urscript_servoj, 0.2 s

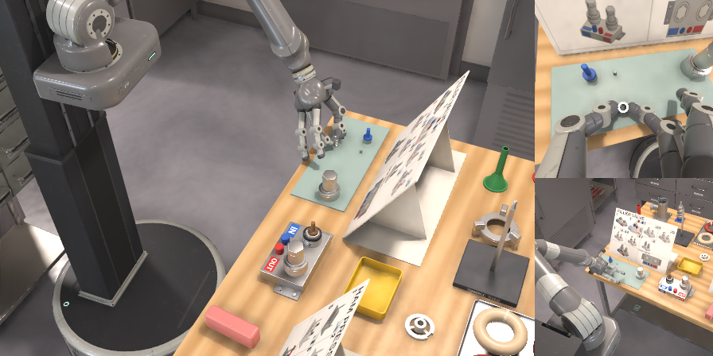R joints -74 70 -43 106 40 7 124, 602 241 37, 54 -24 -81, -34 -94 5, 12, tips 0 -20 175, 30 94 176, 0 15 177, -30 95 176. Torso joints 921. Camera 958 -1055 1206, -28 65 -70, 93 36 -4
servoj([-1.2876, 1.2219, -0.7508, 1.8488, 0.6988, 0.1286, 2.1648])
rq_move(235)
set_thumb([0.000, -0.020, 0.175])
set_index([0.030, 0.094, 0.176])
set_middle([0.000, 0.015, 0.177])
set_ring([-0.030, 0.095, 0.176])
set_torso([0.921])

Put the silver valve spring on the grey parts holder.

rq_move(255)
set_thumb([0.000, -0.021, 0.175])
